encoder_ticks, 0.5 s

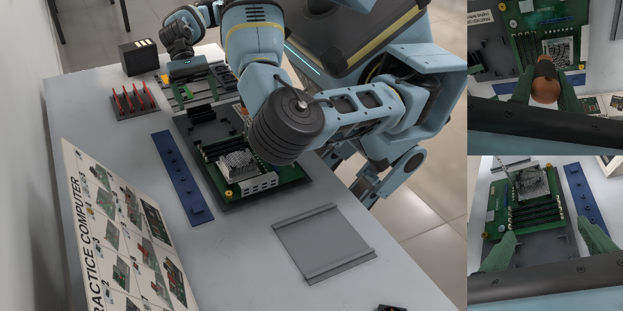R joints 80 65 -50 129 -68 56 -41, 397 -137 131, 0 82 -57, 100 1 0, 90. L joints 131 15 -69 119 110 -106 -93, 331 26 239, 1 0 -100, 36 93 1, 31. Torso joints 355. Base. Camera 659 735 732, -29 -69 -66, -92 40 -2
2958,2790,1479,3515,1270,2686,1583,90,3535,2221,1268,3399,3303,841,992,31,355,0,0,2048

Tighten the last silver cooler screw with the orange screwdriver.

2956,2789,1478,3514,1269,2685,1582,90,3633,2300,1202,3364,3363,886,883,0,355,0,0,2048
